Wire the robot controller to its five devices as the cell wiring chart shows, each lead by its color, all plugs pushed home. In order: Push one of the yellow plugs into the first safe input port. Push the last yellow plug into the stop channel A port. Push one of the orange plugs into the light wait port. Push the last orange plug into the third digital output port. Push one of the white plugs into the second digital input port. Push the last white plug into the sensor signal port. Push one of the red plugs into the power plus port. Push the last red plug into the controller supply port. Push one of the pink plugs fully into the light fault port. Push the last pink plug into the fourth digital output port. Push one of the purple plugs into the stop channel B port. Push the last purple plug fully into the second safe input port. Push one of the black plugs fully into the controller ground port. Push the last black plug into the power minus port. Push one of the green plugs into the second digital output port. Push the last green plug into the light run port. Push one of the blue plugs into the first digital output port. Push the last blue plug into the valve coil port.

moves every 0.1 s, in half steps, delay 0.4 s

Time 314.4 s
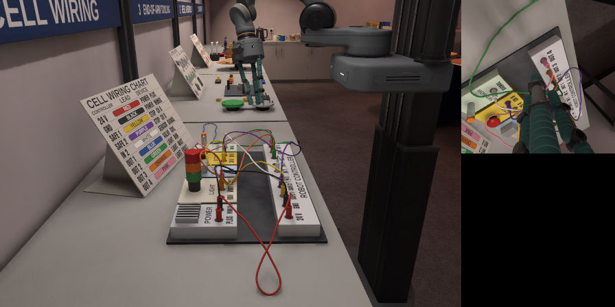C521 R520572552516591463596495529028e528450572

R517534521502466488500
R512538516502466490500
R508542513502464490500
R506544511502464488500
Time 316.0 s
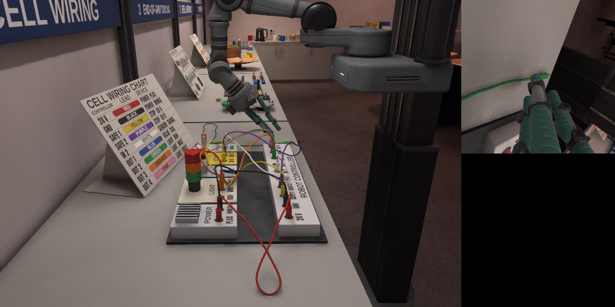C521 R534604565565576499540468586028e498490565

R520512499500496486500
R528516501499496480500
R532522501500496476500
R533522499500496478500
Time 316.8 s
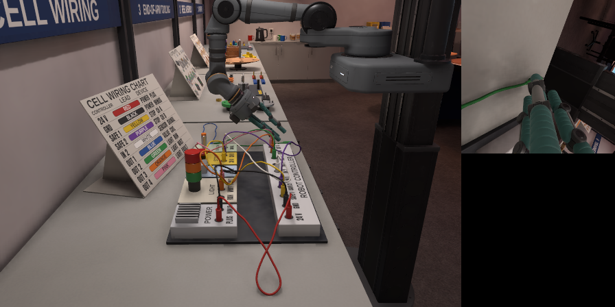C521 R541608565576566501532462587028e495502563

R500510500500500500500
R500508500500500502490
R500508500500500502490
R500510500500500502490
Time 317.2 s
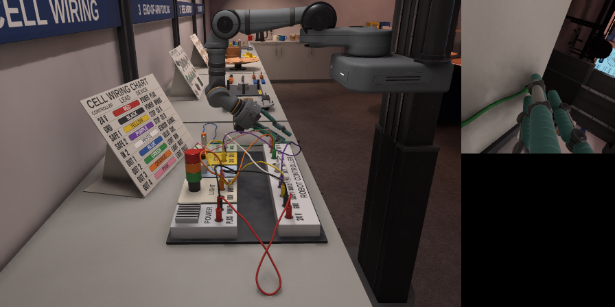C521 R545612565582557503526459588028e494511562

R501508504500498502490
hold
R501504506500500500500
R500504502500500500492
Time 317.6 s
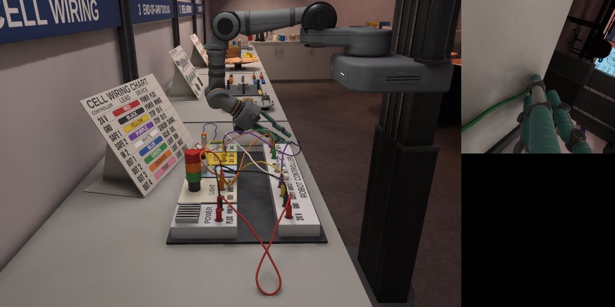C521 R545612564582557502526459587024e494512562

R500504502500500500492
R500504502502500502492
hold
hold
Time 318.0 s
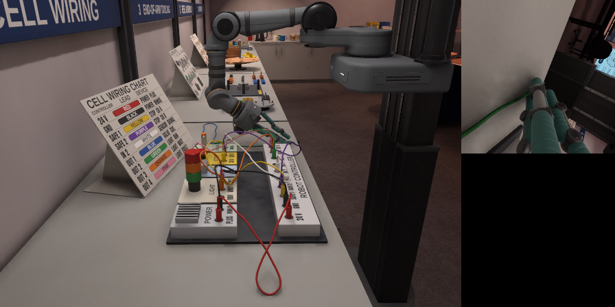C521 R545613564582557502526459588016e494513562

R500504502500500500500
hold
hold
R499490504
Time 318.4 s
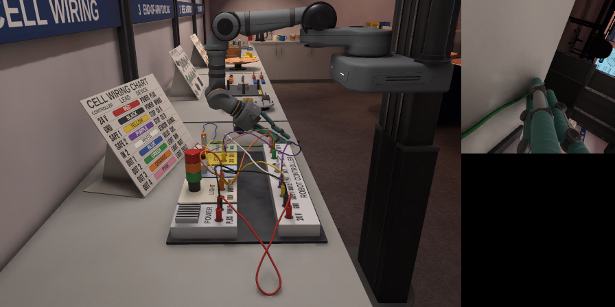C521 R545613564582557503526459587015e494512562

R499474504499500504500
R498450502499500504500
R496428499499500506500
R488412496500504510500
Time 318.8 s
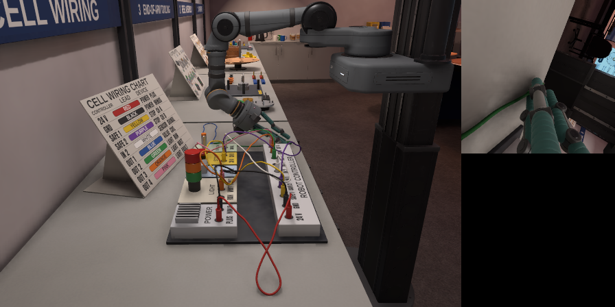C521 R545613564582557503526459588015e494513562

R479402493502506514500
R467402489501508518500
R458408485500510524500
R450422484501510531500
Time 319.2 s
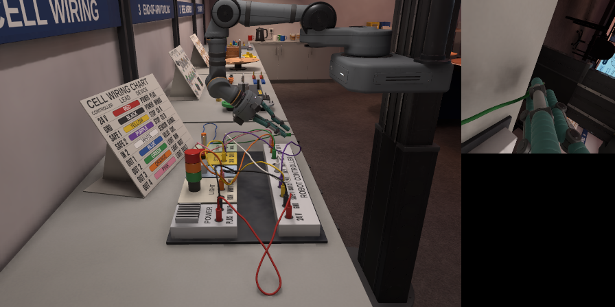C521 R544602565579561502527461588016e495499562

R444436483501508533500
R440452480499506532500
R435462475497504534500
R431468473496502536500
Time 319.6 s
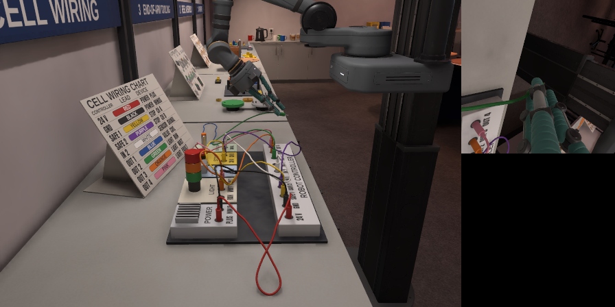C521 R537581563568574499539466586016e505471562

R432470469496500536500
R431472463494498538500
R430474454494498538500
R431474440492496535500
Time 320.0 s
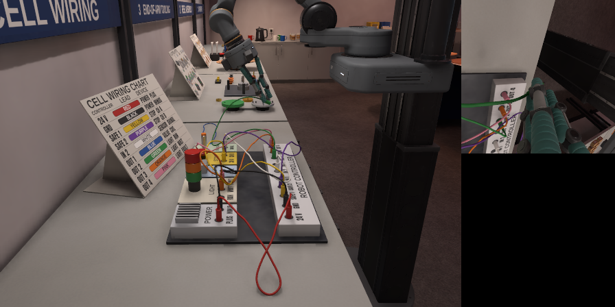C521 R524570558546589496550478584016e520453559

R433472428490496535500
R441474415488496535500
R450478407489494531500
R460484398490492527500
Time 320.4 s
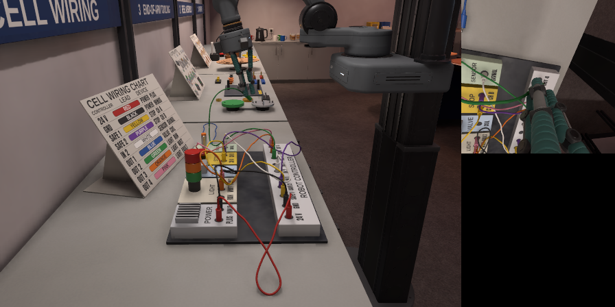C521 R509563550519598493553496585016e532445554

R471490394490492525500
R481498392491492521500
R489504391491492519500
R496510390493492517500
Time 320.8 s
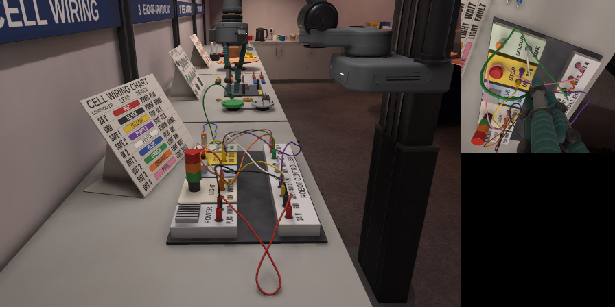C521 R496558532495599486549514586015e539441546

R499514391495492515500
R503520393497492516500
R505526393499494518500
R509530396499494520500
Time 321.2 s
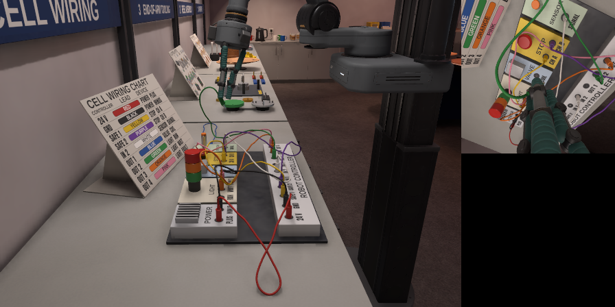C521 R491557508480596479540527588015e541441536

R509534396501492520500
R508542400503492521500
R505554406503494521500
R504564414503498521500
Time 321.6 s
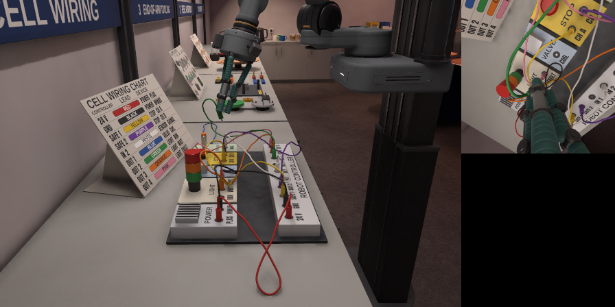C521 R492562485469592477532533589015e539443520

R502572423503500519500
R500572439502502512500
R499568457501502508500
R498552475
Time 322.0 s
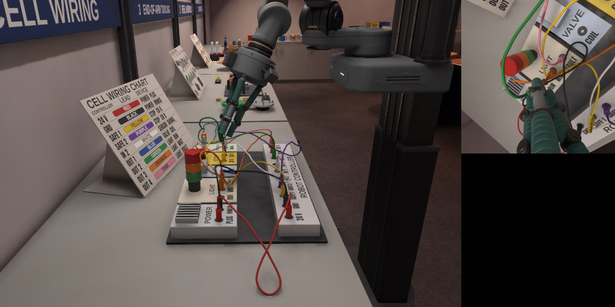C521 R493571463457587477522535591015e538452498

R500536486500500502500
R501520496
hold
R500502500500500500500
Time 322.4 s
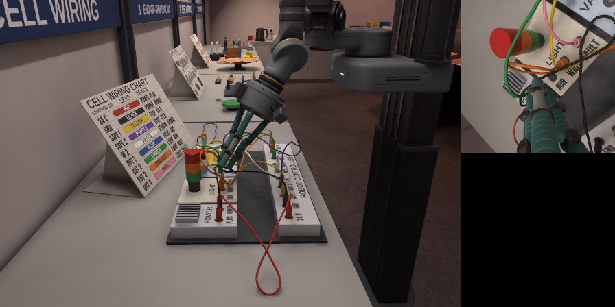C521 R493587450448583479520535591015e538468478

R500500500
hold
R500504500
R500518502
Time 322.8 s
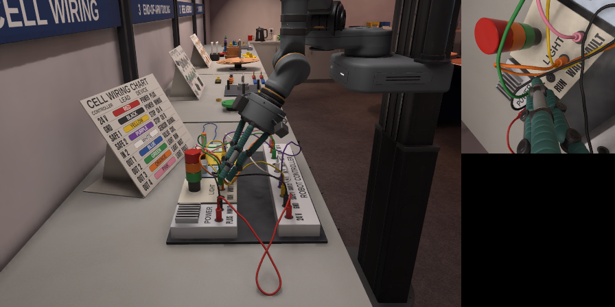C521 R493592448447582479519536591015e537473474

R499528504
R502524502502500502500
R502514500
R502510498500500500500
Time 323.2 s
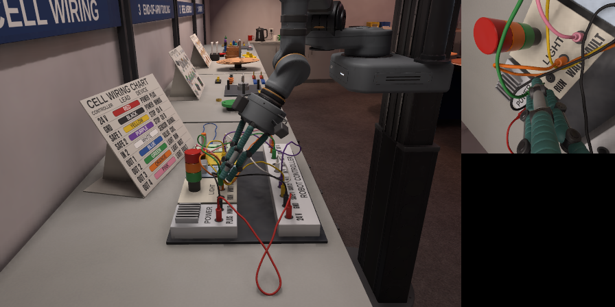C521 R493592448447582479519536591015e537473474

R500510500
R500512502
R500510500
R500506500
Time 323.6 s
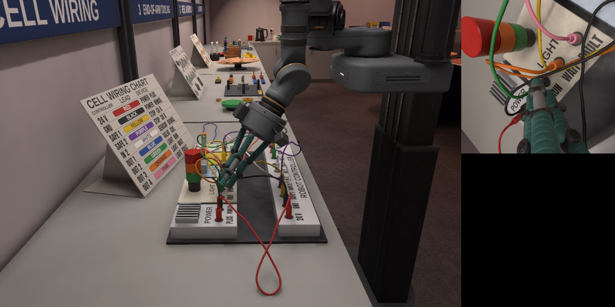C521 R493597448446582480519535592015e537478472

hold
hold
R500510500
R500516500
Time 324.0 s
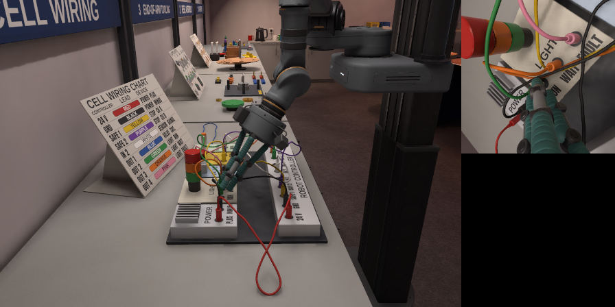C521 R493599448446582480519536591015e536480471

R502518500
R502516500
R502518500
R502520500
R502520500
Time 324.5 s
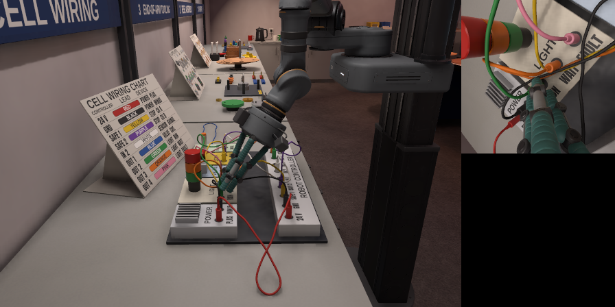C521 R493600448445581480519536591015e536481471

hold
hold
R502504502
R502498502
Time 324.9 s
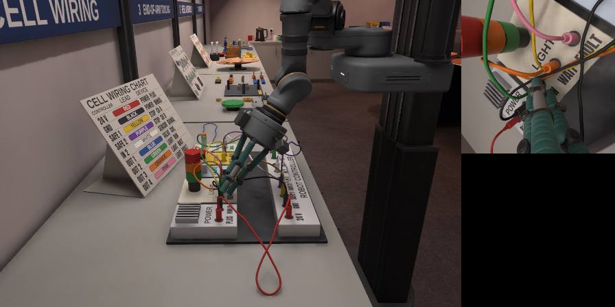C521 R493601448445581480519536591016e536483470

R502496502
hold
hold
R502496500500500500512
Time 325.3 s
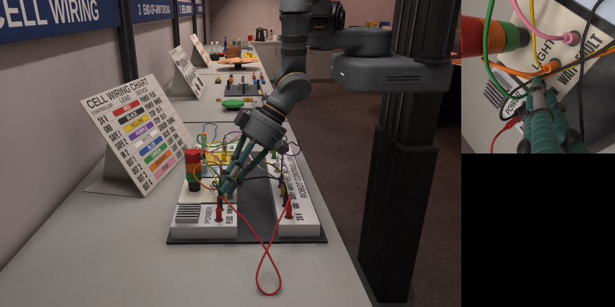C521 R493601448446582480519535592016e536482471

hold
hold
hold
hold
hold
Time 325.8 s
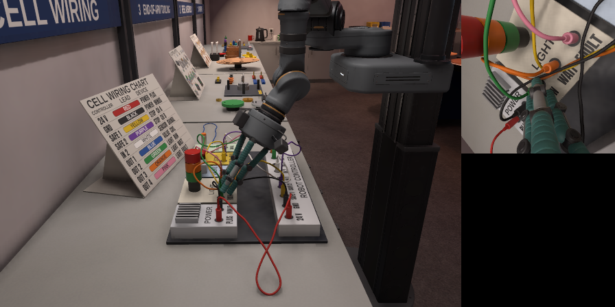C521 R493601448446582480519535592016e536482471

R504494503
R509484506
R517470509
R522456512500500498500
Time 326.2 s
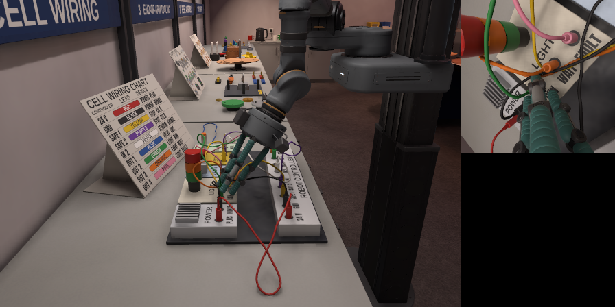C521 R493601448446582480519535592028e536482471

R522440516499500496500
R517424523497500493500
R508418536494504489500
R498424552488512484500
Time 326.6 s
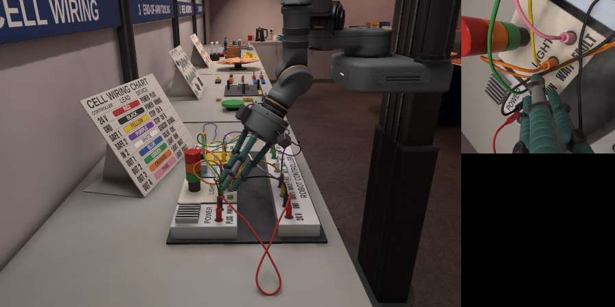C521 R495597449446582480519535592028e538478472

R489442565489520480500
R486464575492524476500
R484480574492526476500
R484488572491526478500
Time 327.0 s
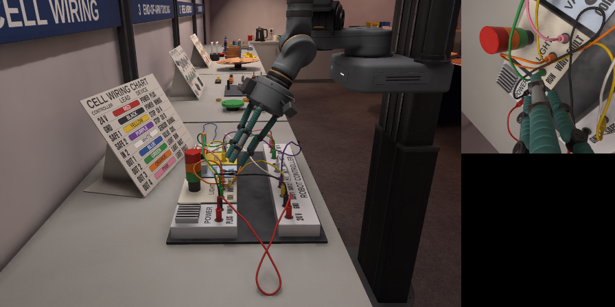C521 R499581455450584478522537590028e541461483

R486492573491526478500
R488494573494528477500
R488496573494528477500
R489498569493528479500
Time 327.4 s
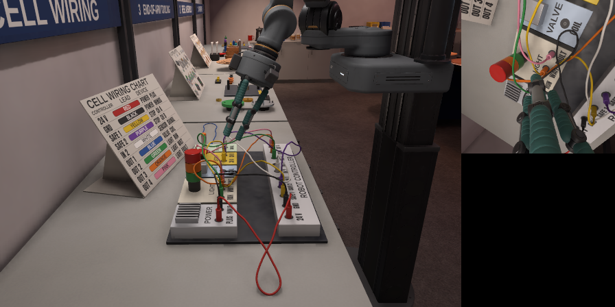C521 R497572470461589478543539582028e539451503

R490500571491528480500
R489500571491528480500
R489500571491528480500
R489500567491528482500
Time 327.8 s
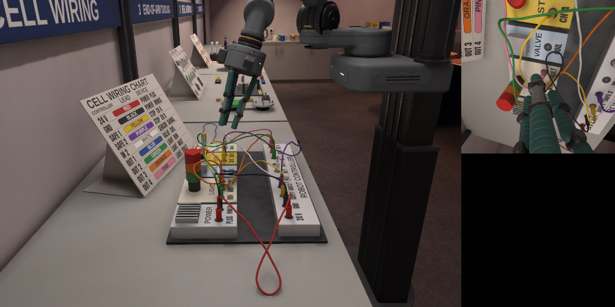C521 R494570486472594480565534568028e535448518

R491500565491528482500
R489498567489528482500
R489500567488528484500
R489500567488530484500
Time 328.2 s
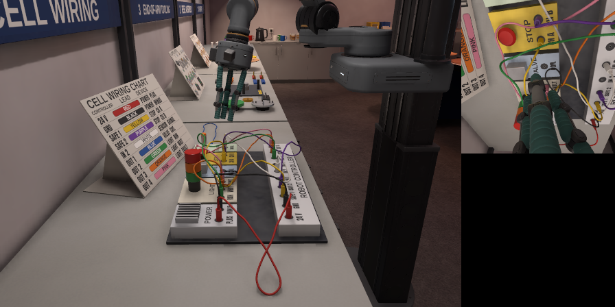C521 R491569501482596478583527550028e531448531

R489498567488530486500
R489500567488530486500
R489500567488530486500
R487500569488530488500
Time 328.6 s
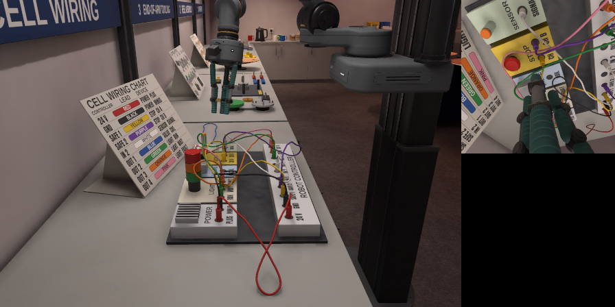C521 R489569516489596473594518529028e527449544

R487500569486530488500
R487502571486530488500
R486508573485528490500
R486516573485528490500
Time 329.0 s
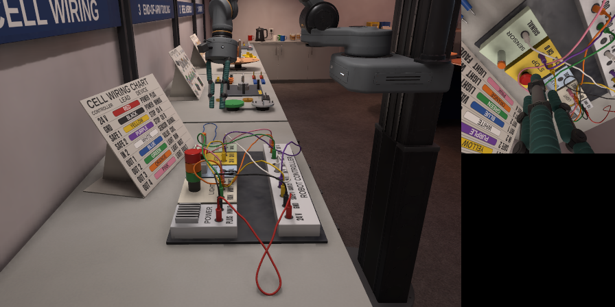C521 R486569531493594466599509505028e525451557

R490524571486530488500
R493534570486530486500
R493546566484528487500
R492560563482526487500
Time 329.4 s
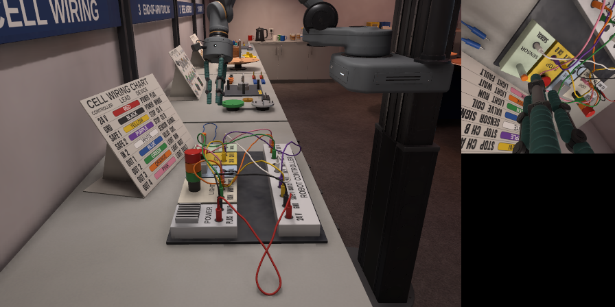C521 R483570547493590457598499482028e522455572

R493572558482526487500
R492582547484524487500
R494582538487518492500
R496574526490512496500
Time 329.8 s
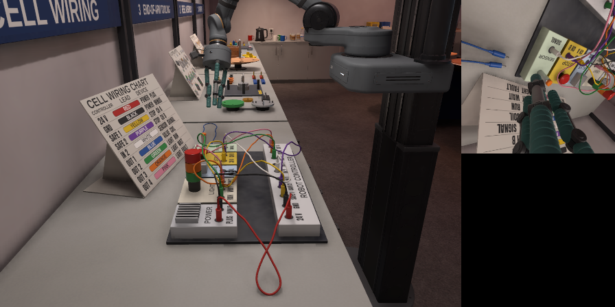C521 R481577562492585448591485462028e518466587

R497558516494506499500
R496540510498502500500
R497524506
hold
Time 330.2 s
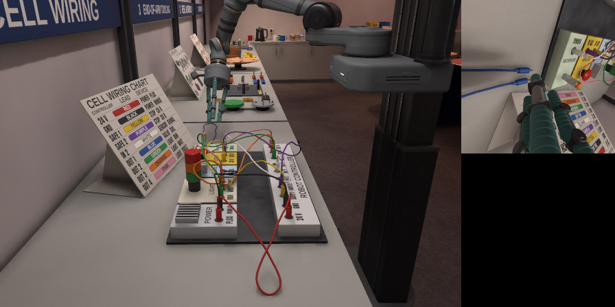C521 R480594573491578439582470450028e514487602

hold
hold
R499504494496500501500
R498508486492498501500
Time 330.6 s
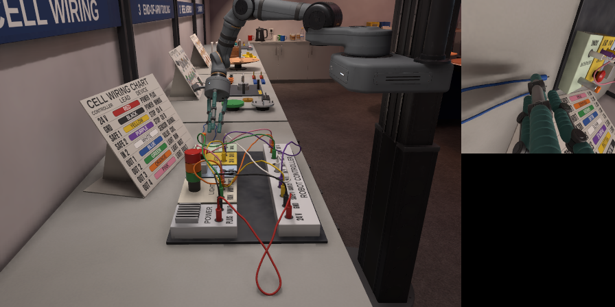C521 R479604576491576436580467450028e514498605

R497514479486498502500
R497518471479498503500
R495522467477498504500
R494522465477496504500
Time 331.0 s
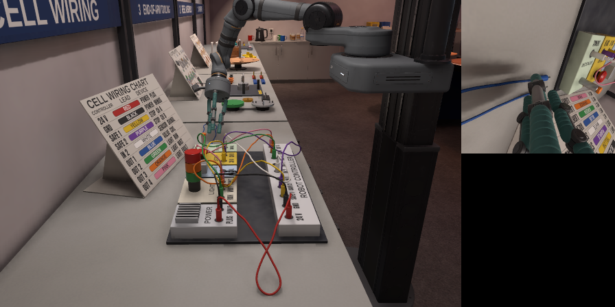C521 R479604575490576435580467450028e514499606

R495518471481498503500
R497514479488500502500
R500514490494500501500
R500514498
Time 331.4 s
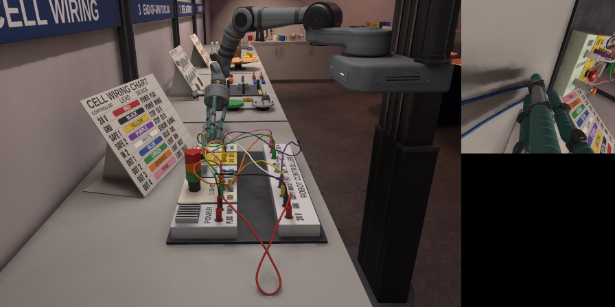C521 R479608569491566425582462456028e513511606

R500510500
R502510500500500500490
R500510500500500500490
R500512500502500500490
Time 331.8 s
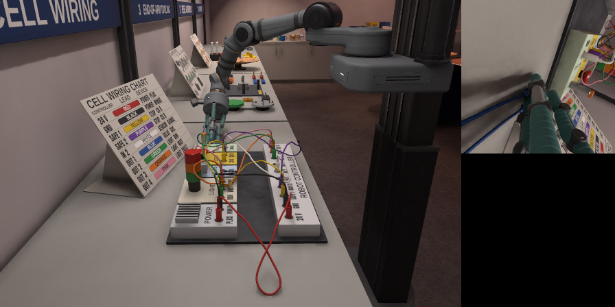C521 R478612564491558419583459462028e514522605

R502510498502500498491
R504508499502500498500
hold
R504506499502500498492
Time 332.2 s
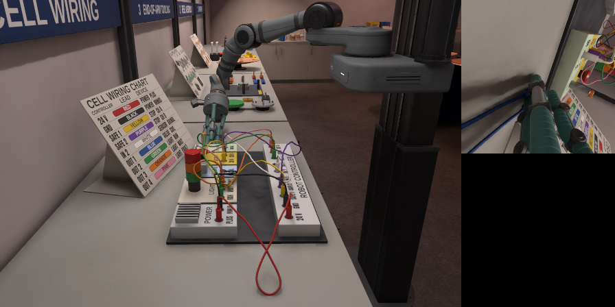C521 R478612565491556418583459463023e515524605

R504506499502500498492
R504506499500498498492
hold
hold
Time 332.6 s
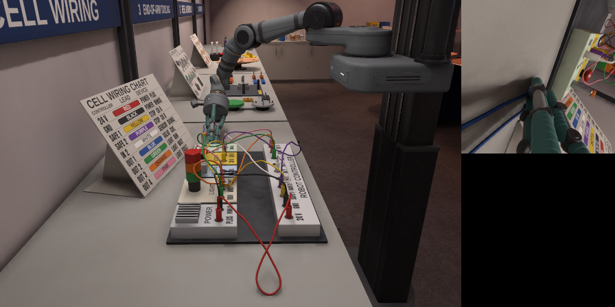C521 R477612565490557418583459462016e515524605

hold
R507494497
R509482493500496500500
R505466495501488506500
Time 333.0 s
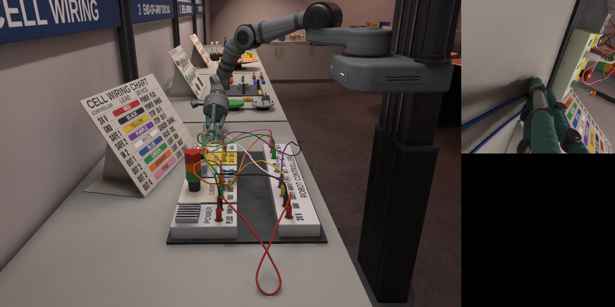C521 R477612565490557418583459462016e515524605

R505458497502480511500
R505458495506476515500
R505460493507472519500
R505462493505470519500
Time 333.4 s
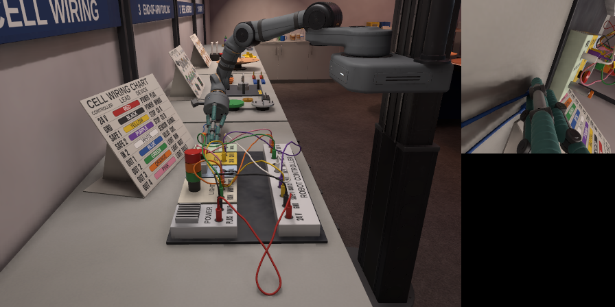C521 R478611564491557418583459463016e514521606

R505464495505470519500
R505466495505470519500
R507468495505470519500
R507470493505470521500
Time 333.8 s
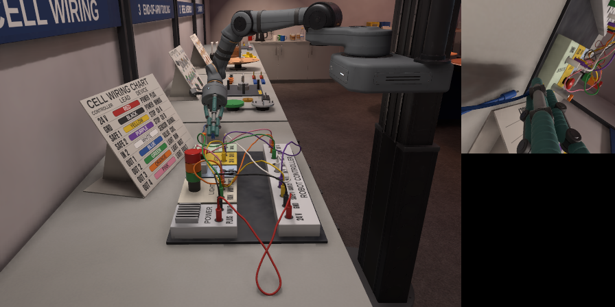C521 R479602563498560420593471477016e512511604

R507470493505470521500
R507470493503468519500
R505470493503468519500
R508472491503470521500e504474486
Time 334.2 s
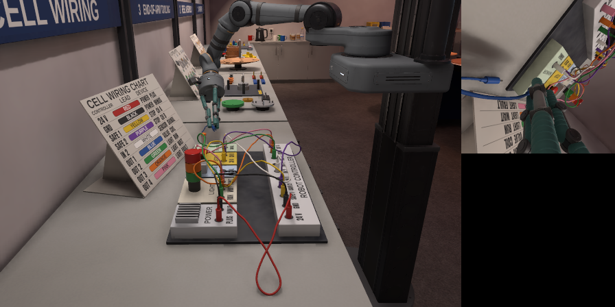C521 R481594562507564424599487498016e510502600

R509472491501470520500
R509470493501470520500
R506472491501470518500
R506476487499468518500
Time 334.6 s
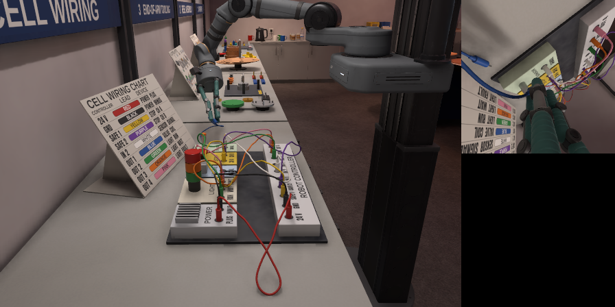C521 R482587560514568428598502521016e509494596

R508476485499468518500
R510476487499470518500
R508476487499470518500
R508478485499468518500
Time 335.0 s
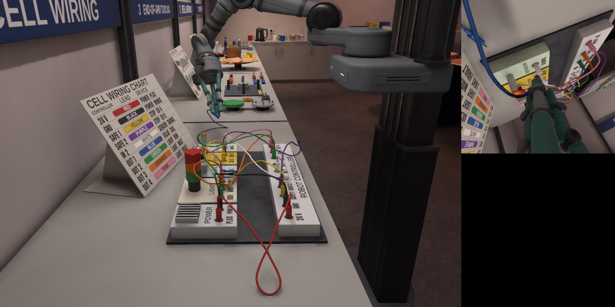C521 R484580558519573434587519546016e511486592

R509482483497468518500
R511484482497468518500
R513486482497468516500
R515488480496468514500
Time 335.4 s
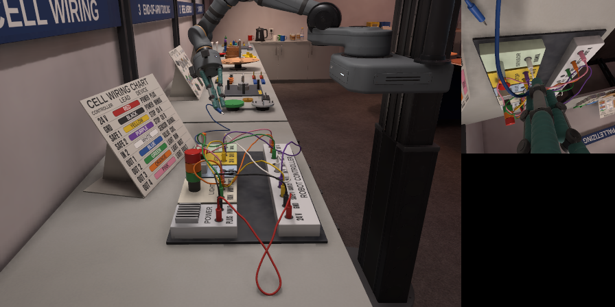C521 R486576556523575438573529562016e511482588

R516490478496466514500
R515494480495466515500
R515496480495466515500
R517496481494468513500
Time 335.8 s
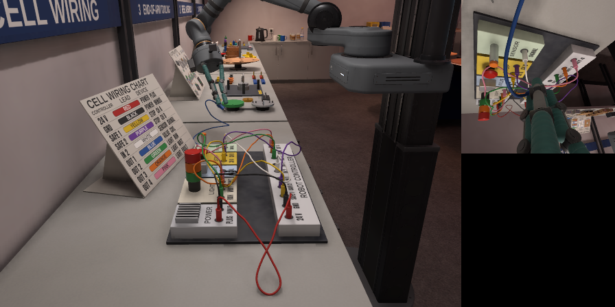C521 R488572552527578443551539577016e512477584

R518498479494468511500
R518500479494466513500
R518500479494466513500
R518500479494466511500
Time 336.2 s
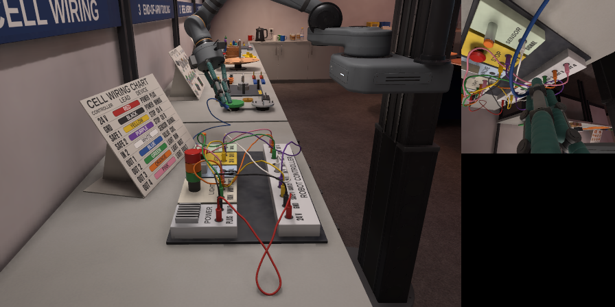C521 R492570547532579448524546585016e513474579

R516500478494466511500
R516500476492466513500
R518500477492468513500
R518500477490468511500
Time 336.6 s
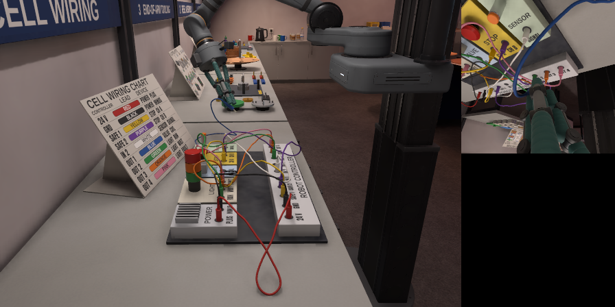C521 R496570542536581453497551586016e513472573

R516500478490466511500
R516502476490466511500
R516502474490468511500
R516500474490468513500
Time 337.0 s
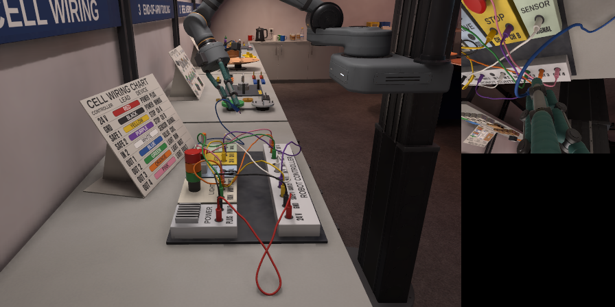C521 R499570537540582459470554579016e514470568

R516500476490468513500
R518500477488468510500
R518500475488466510500
R517500472488466510500e511500480
